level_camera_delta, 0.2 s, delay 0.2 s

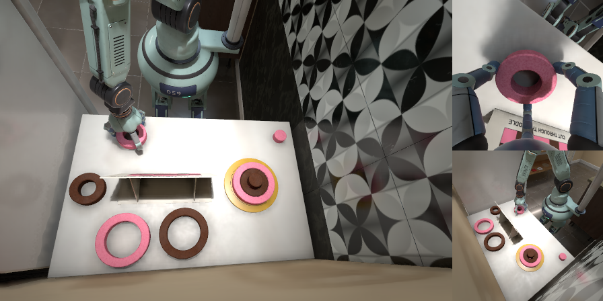R -204 762 372, 0 100 0, 100 0 5, 94, tips 0 -58 147, 47 26 147, -46 26 147. Base. Camera 792, 15 91 40, 99 -17 0

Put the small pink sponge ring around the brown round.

R506458499500500500485t500509500i489494499m511494499
